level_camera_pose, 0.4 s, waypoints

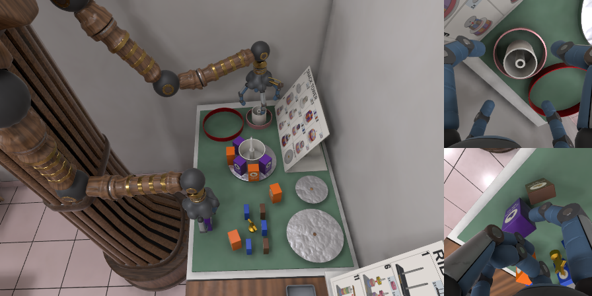R -169 1097 494, 0 100 0, 100 0 1, 0, tips 0 20 148, 37 0 179, 0 -24 108, -38 0 179. L 89 1045 1079, 0 100 0, 13 0 -99, 136, tips 0 78 178, 78 0 179, 0 -78 179, -78 0 179. Base. Camera 1195, -7 79 60, 100 9 0
R458774373500600500600500501000t500500500i500500500m500500500r500500500 L522761520500600500513500401136t500500500i500500500m500500500r500500500 B500500500

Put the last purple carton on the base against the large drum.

R458775373t500508491i492500501m500498506r508500501 L522761520500600500513500401137
